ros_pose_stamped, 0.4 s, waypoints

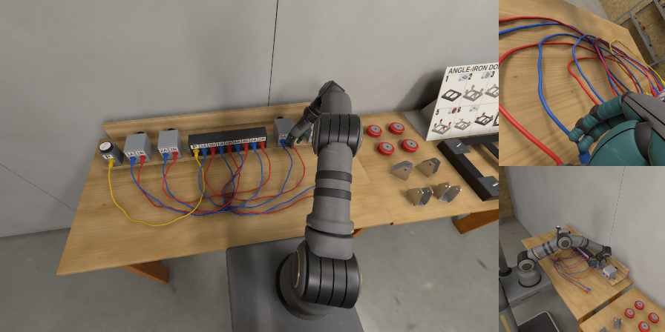R 525 -105 926, 13 0 -99, -37 93 -5, 23, tips 12 22 104, 20 57 105, 5 57 105. Base. Head -9 55. Camera 12 148 1553, 57 -9 -82, -15 -99 0
pose: {position: {x: 0.5249, y: -0.1045, z: 0.9264}, orientation: {x: -0.187, y: 0.980, z: -0.013, w: 0.062}}
gripper: {position: 0.0228}
thumb: {thumb_x: 0.0124, thumb_y: 0.0215, thumb_z: 0.1044}
index: {index_x: 0.0199, index_y: 0.0568, index_z: 0.1050}
middle: {middle_x: 0.0055, middle_y: 0.0570, middle_z: 0.1052}
base: {forward: 0.0000, left: 0.0000, turn_left: 0.000}
head: {pan: -0.151, tilt: 0.958}

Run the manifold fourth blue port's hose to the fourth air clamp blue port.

pose: {position: {x: 0.4935, y: -0.1353, z: 0.9459}, orientation: {x: 0.028, y: 0.998, z: -0.017, w: 0.058}}
gripper: {position: 0.0223}
thumb: {thumb_x: 0.0125, thumb_y: 0.0224, thumb_z: 0.1045}
index: {index_x: 0.0204, index_y: 0.0568, index_z: 0.1047}
middle: {middle_x: 0.0053, middle_y: 0.0574, middle_z: 0.1046}
base: {forward: -0.0001, left: 0.0000, turn_left: 0.000}
head: {pan: -0.150, tilt: 0.958}
